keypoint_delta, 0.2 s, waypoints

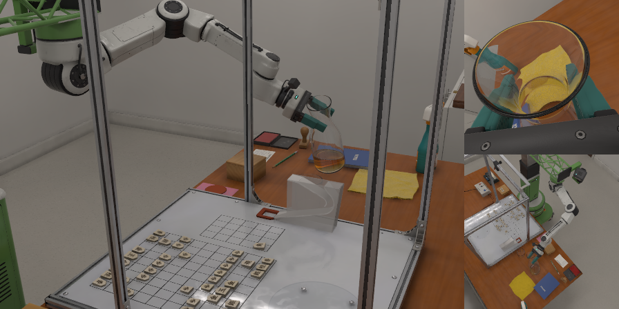R 268 554 1605, 87 42 -26, -43 38 -82, 61. Camera 1497, -1 38 92, 100 2 0

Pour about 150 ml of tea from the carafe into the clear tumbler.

R509502492495498469491504499
